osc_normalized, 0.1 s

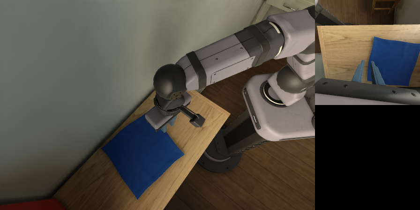R 518 107 1106, 0 0 -100, 81 59 0, 24. Camera 557 293 1664, -2 -43 -90, -100 9 -2

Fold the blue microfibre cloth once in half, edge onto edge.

[0.009, 0.008, -0.028, 0.000, 0.000, 0.000, 0.63]
